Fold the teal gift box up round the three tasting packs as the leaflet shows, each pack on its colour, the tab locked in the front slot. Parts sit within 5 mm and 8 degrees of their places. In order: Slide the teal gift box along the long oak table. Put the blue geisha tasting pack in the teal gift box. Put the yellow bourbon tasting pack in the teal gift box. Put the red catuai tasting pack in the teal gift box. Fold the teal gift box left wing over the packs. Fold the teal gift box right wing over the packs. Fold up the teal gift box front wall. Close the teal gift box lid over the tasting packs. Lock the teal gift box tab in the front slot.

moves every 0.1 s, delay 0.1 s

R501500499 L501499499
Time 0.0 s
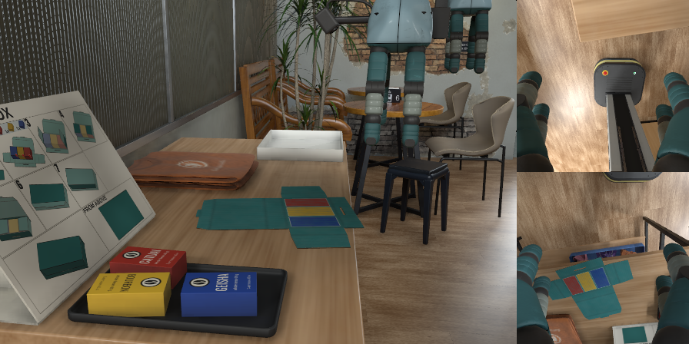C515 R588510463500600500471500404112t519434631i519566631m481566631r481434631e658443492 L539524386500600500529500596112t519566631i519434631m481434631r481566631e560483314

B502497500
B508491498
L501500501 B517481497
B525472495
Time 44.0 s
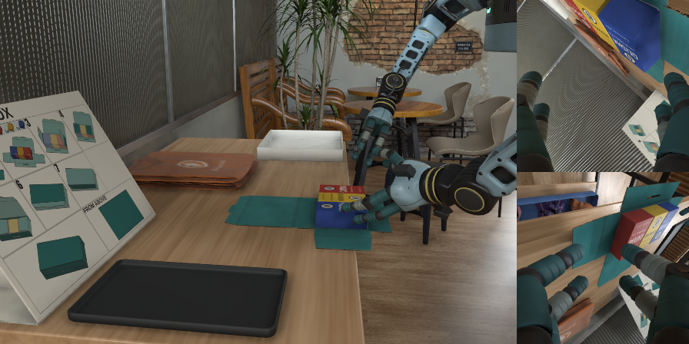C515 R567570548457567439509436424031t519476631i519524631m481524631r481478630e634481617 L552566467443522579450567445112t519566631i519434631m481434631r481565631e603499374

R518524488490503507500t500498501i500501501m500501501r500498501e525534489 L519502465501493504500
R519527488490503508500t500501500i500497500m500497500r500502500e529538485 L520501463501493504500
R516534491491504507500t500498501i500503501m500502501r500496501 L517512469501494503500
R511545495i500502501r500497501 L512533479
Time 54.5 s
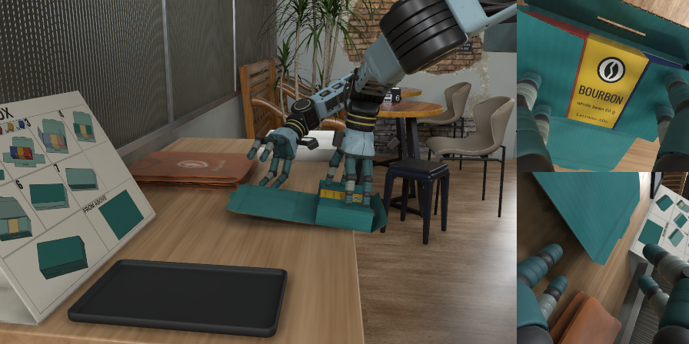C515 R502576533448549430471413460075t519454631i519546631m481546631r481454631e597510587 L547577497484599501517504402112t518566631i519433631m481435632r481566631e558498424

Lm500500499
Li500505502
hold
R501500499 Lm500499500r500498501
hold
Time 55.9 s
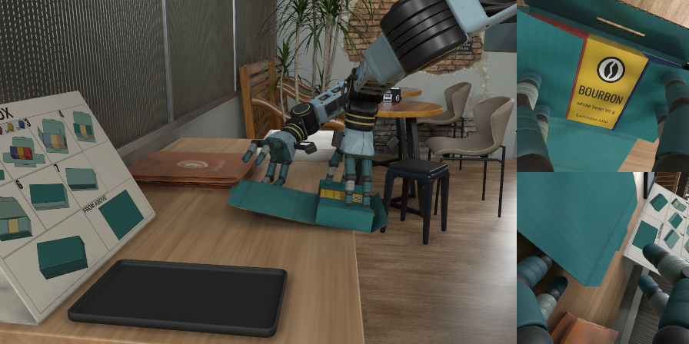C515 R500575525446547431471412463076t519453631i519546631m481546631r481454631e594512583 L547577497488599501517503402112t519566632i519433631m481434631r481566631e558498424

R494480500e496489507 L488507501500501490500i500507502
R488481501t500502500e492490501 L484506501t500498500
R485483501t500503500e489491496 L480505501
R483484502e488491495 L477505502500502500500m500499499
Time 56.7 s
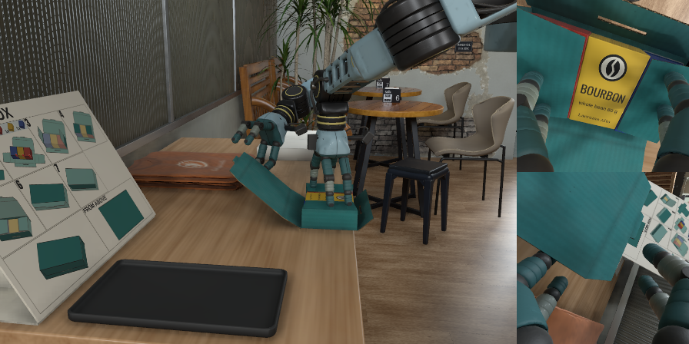C515 R494563526446547430471412463076t519453631i519546631m481546631r481454631e590505585 L537578499500600500516500401112t519566631i519435631m481435631r481567631e557497429

R521467496497500480500t500503501 L503500499497501524500r500496502
R526474495497500474500 L506500499496500527500i500504501r500499501
R527483495498501469500e490461511 L507500499496500528500t498497501m500500501r500501499
R527490495499502467500e487465504 L507500499496501527500r500502499
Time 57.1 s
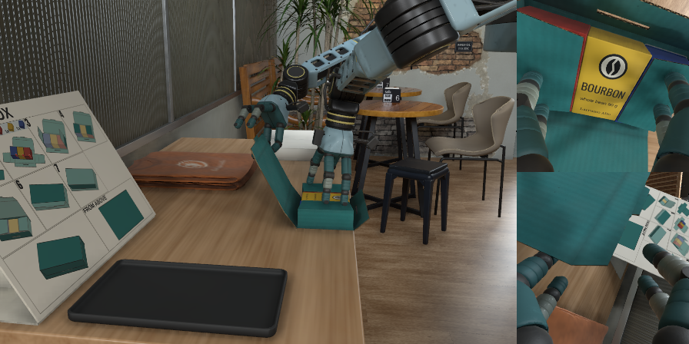C515 R499554525454554429456417465075t519454631i519546631m481546631r481454631e589495592 L536577499479598497515501401112t519567631i519434631m481433631r481564632e557497429

R525497494500503466500e486470497 L508500499496501527500m500501500e501503516
R525501494501504467500t500501500 L508500499496501527500m500501500
R525505494502505467500 L508500500496501527500r500501500
R524507492504506468500t500500499 L508500500496501526500t501498501i500505502
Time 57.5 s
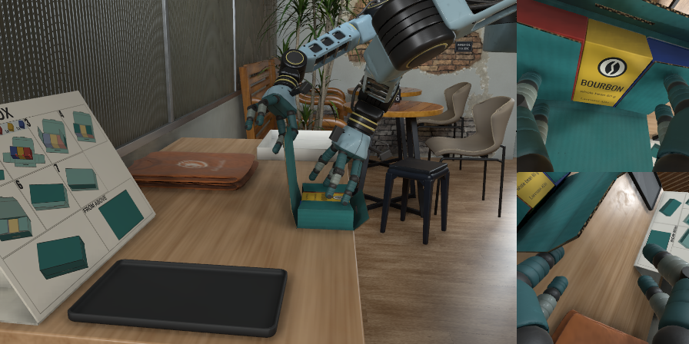C515 R507552523473566430430437467074t519456632i519546631m481546631r481454631e585485593 L538575499452588493515500401112t517566631i519434631m481434631r481565631e557497433

R521508485508509470500t500499500 L507500500497501520500
R518509478512511474500t500498500 L505501500498501515500
R516510474515513476500 L504501499498501510500t501498501
R514510472517514479500e475476464 L504501499498501509500
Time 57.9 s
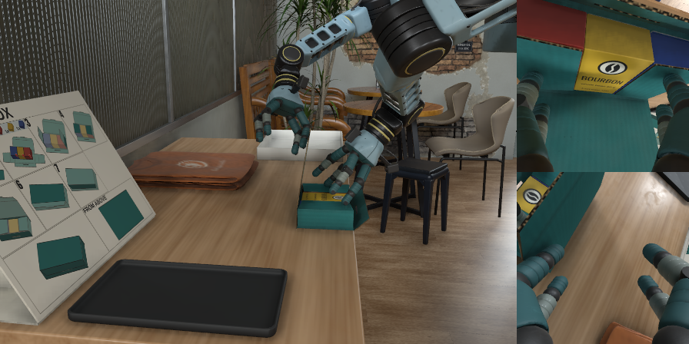C515 R514555520491576436411466471074t518455631i519546631m481546631r481454631e580480588 L539575499433573490515501401112t518566631i519435631m481434631r481566631e558500438

R513509469519515481500t500498500e475476458 L503501499498501508500t502498501
R511508465520516483500t500498499e475478450 L503501499499500508500i500503501
R508506460522517486500e478483444 L503501498499500507500t501499500i500502501
R505505454523518489500e481489436 L503501499499500507500
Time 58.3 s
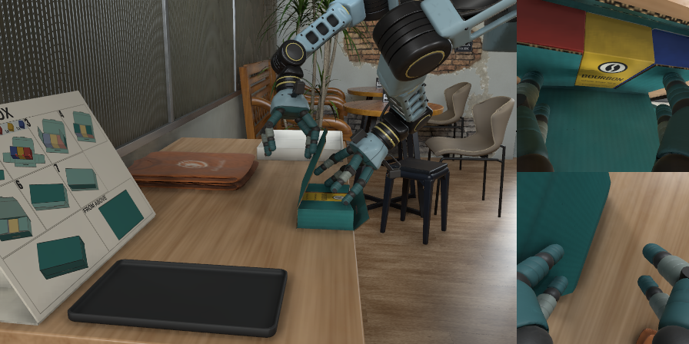C515 R518558511501588453402491482075t518455631i519546631m481546631r481454631e573473576 L540574499426567489515500401112t518565632i519435631m481434631r481566631e560501441

R503504451524518491500t500498500e485496429 L504501499499500507500
R503503453522516493500t500498500e491502431 L504501499499500507500t501500500i500502501
R503501466516511496500t500498500e496505450
Rt500498500e499503471 Lt501501500i500502501
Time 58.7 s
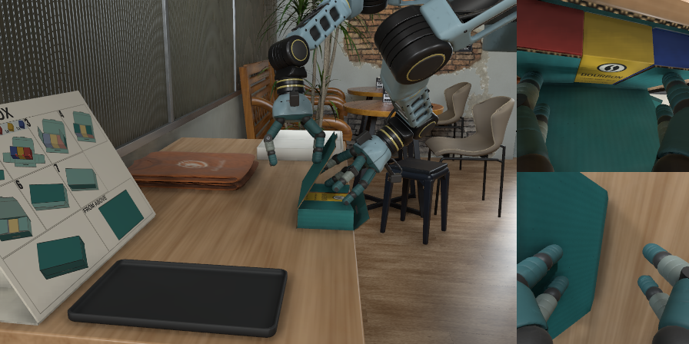C515 R520560498506597475400506500075t518454631i519546631m481546631r481455631e567470556 L540574499421561488515500401112t519565632i519435631m481434631r481566631e561503443

Rr500498500 Li500501501
hold
Rr500497500 Li500501500
hold
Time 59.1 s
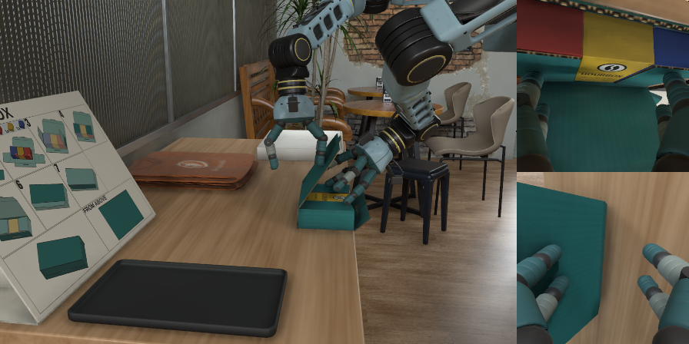C515 R520560493506598483400507506076t518453631i519546631m481546631r481455631e567471549 L541574499420559488515500401112t519565632i519435632m481434631r481566631e561503444

Rt500500501 Lt500501499i500500499e502505496
Rr500497500 L501502500e510520484
Li500499500e521535474
Li500499500e532545468
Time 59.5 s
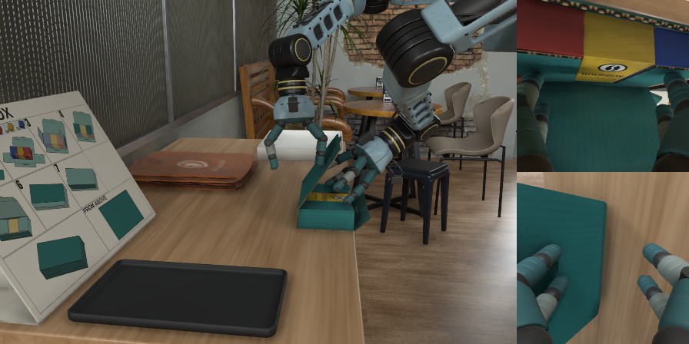C515 R520560493506598483400507506076t518453631i519546631m481546631r481455631e567471549 L541574499420559488515500401112t519566631i519435631m481434631r481566631e562505443

Rt500503500i500494500m500495500r500505500 Le541548469
Rt500507500i500487500m500488500r500512500 Li500499499e548547472
Rt500511499i500482499m500482499r500518499 Le554544477
Rt500497500i500505500m500505500r500495500 Lt500499501i500498500e559540483
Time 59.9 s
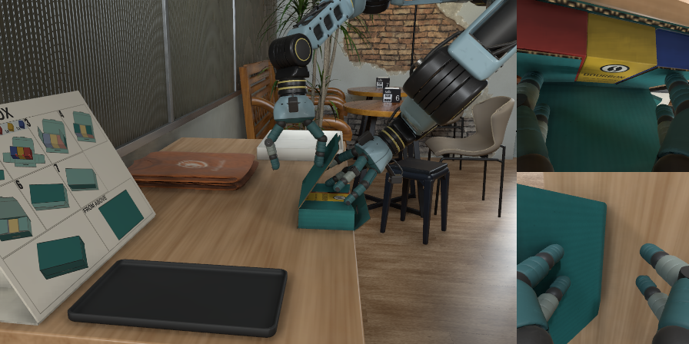C515 R520560493506598483400507506068t518457632i519541631m481541631r481459631e567471549 L541574500421560488515501401112t519567630i519435631m481434631r481566631e573519434

Rt500492500 Li500498500e564536489
Rt500490500 Le568531496
Rt500492499 L500501497e571526503
Le574520510
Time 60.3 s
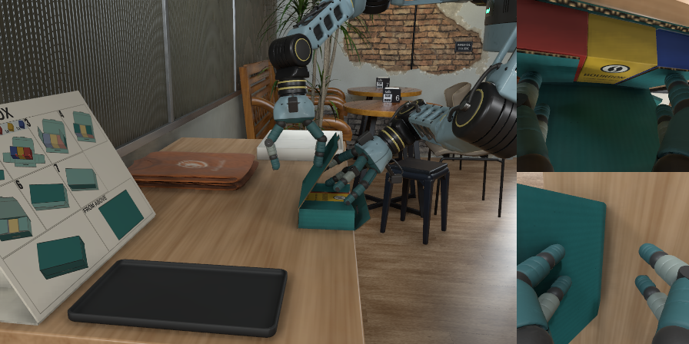C515 R520560493506598483400507506072t518455632i519544631m481544632r481457632e567471549 L541574500421560489515501401112t518567631i519434631m481434631r481566631e592531431

Rt501496499r500497500 L500500496t500487500i500512500m500512500r500488500e563513511
Rr500499500 L500498494e542507507
R502501500 L500497494t500488500i500512500m500511500r500489500
R503502499t500499500 L500498495t501489500i500511500m500510500r500490500
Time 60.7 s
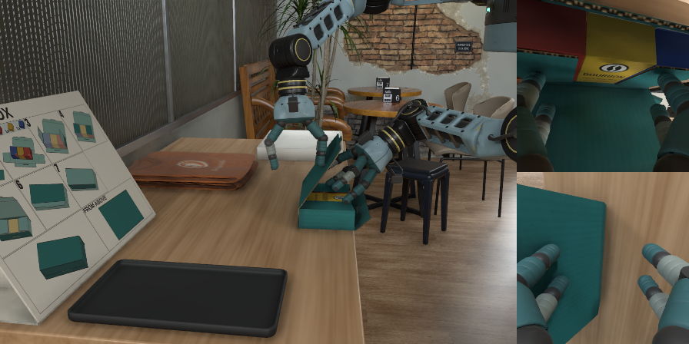C515 R520560493506598482400507506077t519452631i519545631m481546631r481454631e567471549 L541574499421560489515500401102t518557631i519440631m481443632r481558632e611536434

R504503499499500499500 L500499496t500488500i500512500m500511500r500489500
R505503499t499500500 Lt500488500i500512500m500510500r500490500
R505503500t500501500 L501499497t500488500i500512500m500510500r500490500
R506504500499500500500 Lt500488500i500512500m500510500r500490500
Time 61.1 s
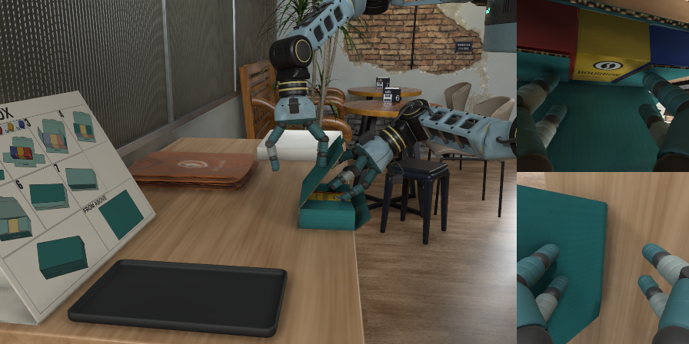C515 R521561493507598482400508506078t519451631i519545631m481546631r481455631e567471549 L541574498420559488515500401075t518544631i519452631m481454632r481546632e614537434

R507505499499500500500t500502501 L508497497500500501500t500488500i500512500m500511500r500490500
R508507499 L521494495500500502500t500488500i500512500m500511500r500489500
R510509498499501499500t500502500r500498499 L537493493499500503500t500488500i500512500m500512500r500488500
R511512498499502498500 L551496490499499505500t500488500i500512500m500513500r500487500
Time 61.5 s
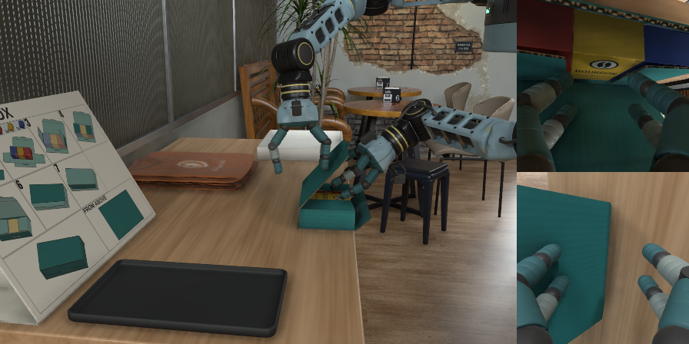C515 R522562493507598481401508506076t519453631i519545631m481546631r481455631e567472550 L543573497420558488515500401047t518529631i519466631m481466632r481534632e615537432

R511514498 L560501486497499508500t500489500i500512500m500513499r500487499
R511515498500502498500 L565507484496499511500t500494500i500513500m500512499r500487499
R511516498500502497500 L556513483499502513500t500496500i500506500m500507500r500493500
R511518498500502496500r500497500 L538519483506508514500i500506500m500505500r500495500
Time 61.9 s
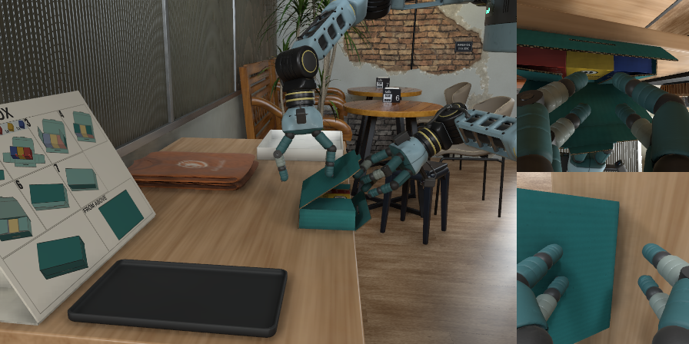C515 R525566492509598480401511507075t519454631i519545631m481546631r481455631e567474550 L559573493416553487515499401020t518516631i519480631m481481631r481520631e624536427

R509519498500502496500e504520498 L521523484513514515500t500491496i500513495m500513495r500488495
R508519498 L509526485517519515500t501500500i500503500m500502500r500498500
R506517498500501498500r500497501 L505527486519521515500t500502501
R505515498500501498500 L504528487519522514500r500504502
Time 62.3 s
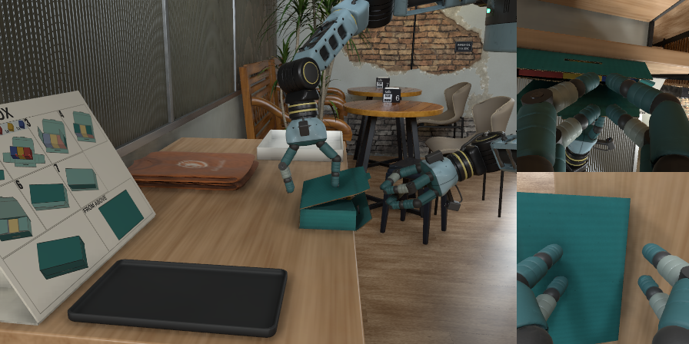C515 R528572492513597480402515509075t519454631i519545631m481546631r481454631e568480549 L568579489408539501503510401004t518510629i519490629m481490629r481510629e626534416

R504514498500500498500 L504528488520522514500
R504514498501500498500 L503527489520522514500
R503512499 L502522492516519511500m500499500
Rr500501500 L502514495510513507500
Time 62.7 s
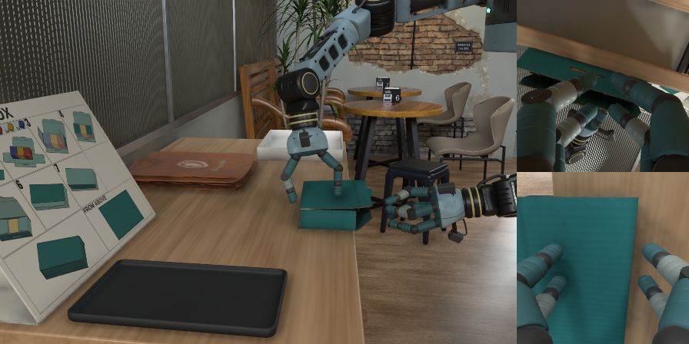C515 R529577491516597481402518509075t519454631i519545631m481546631r481452631e569484546 L569587486406519529477529407011t518514631i519486631m481487631r481514631e620532408

L501507498
R502503500r500502500
Rr500503500
L501500500
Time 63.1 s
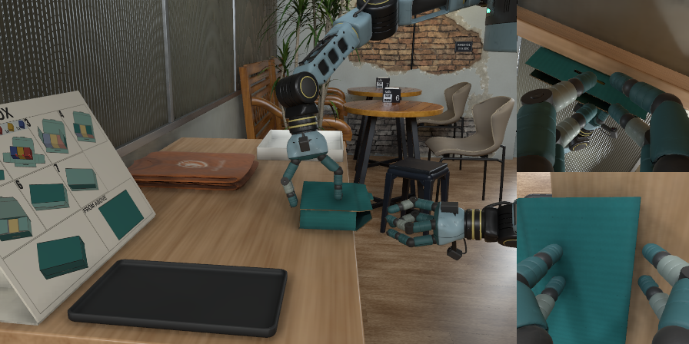C515 R530578491517597481402519510075t519454631i519545631m481546631r481451631e570486545 L570590485409510540465535413011t518514631i519486631m481486631r481514631e616532407

Rr500503501
Rr500504501 L496498501503502501500t500511500i500488500m500489500r500511500
L488496504508507502500t500520500i500479500m500480500r500520500
L481495506513511504500
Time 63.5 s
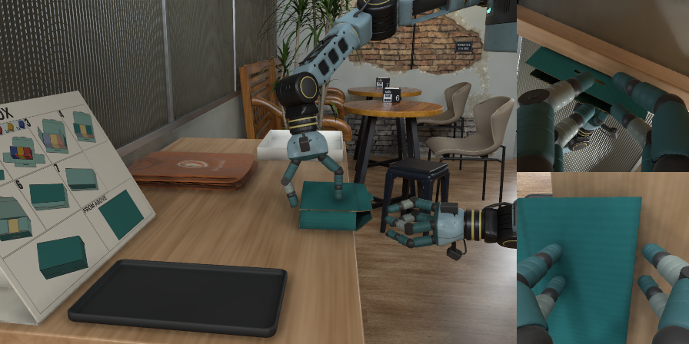C515 R530578491517597482402519510075t519454631i519545631m481546631r481452630e570486545 L569590485410510542464536414023t518520632i519481632m481481631r481519631e616532407

Rr500505501 L479494507515515505500
L480493507514514505500
L482490505511509503500
R502502500r500506502 L485489504
